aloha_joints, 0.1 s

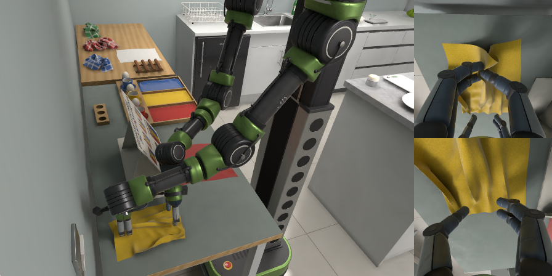R joints -42 20 67 30 -59 129, 465 182 845, -1 -1 -100, -11 -99 1, 49, tips 0 -34 146, 12 32 147, -12 32 147. L joints 4 30 51 39 -88 77, 631 191 847, 0 0 -100, -8 -100 0, 0, tips 0 4 141, 12 -7 144, -12 -8 145. Torso joints 726. Base. Camera 659 824 1685, -34 -73 -60, -93 36 8
[0.071, 0.531, 0.881, 0.688, -1.543, 1.349, 0.00, 0.000, 0.004, 0.141, 0.012, -0.007, 0.144, -0.012, -0.008, 0.145, -0.728, 0.347, 1.164, 0.517, -1.028, 2.252, 0.39, 0.000, -0.034, 0.146, 0.012, 0.032, 0.147, -0.012, 0.032, 0.147, 0.726, 0.000, 0.000, 0.000]

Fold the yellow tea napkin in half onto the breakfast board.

[0.069, 0.531, 0.884, 0.688, -1.543, 1.353, 0.00, 0.000, -0.010, 0.133, 0.012, 0.006, 0.138, -0.012, 0.007, 0.138, -0.728, 0.357, 1.104, 0.533, -0.984, 2.222, 0.35, 0.000, -0.031, 0.145, 0.012, 0.030, 0.147, -0.012, 0.030, 0.146, 0.726, 0.000, 0.000, 0.000]
